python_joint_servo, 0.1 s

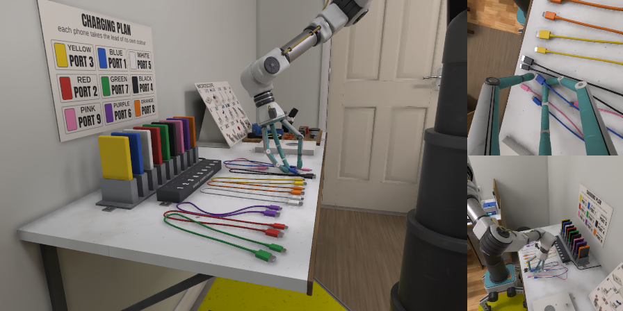R joints 44 60 -86 102 77 -73 54, 328 -330 16, -36 7 -93, 91 -18 -37, 21, tips 0 -34 200, 8 5 200, -7 4 199. Torso joints 520. Base. Camera 214 562 286, 30 -92 -25, -95 -30 -2
arm.servo_j([0.763, 1.046, -1.497, 1.789, 1.338, -1.272, 0.938])
arm.gripper.move(0.021)
arm.move_thumb(0.000, -0.034, 0.200)
arm.move_index(0.008, 0.005, 0.200)
arm.move_middle(-0.007, 0.004, 0.199)
torso.move(0.520)
base.move(0.000, 0.000, 0.000)

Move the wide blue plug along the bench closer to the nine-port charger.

arm.servo_j([0.809, 0.928, -1.482, 1.567, 1.533, -1.441, 0.796])
arm.move_index(0.008, 0.004, 0.200)
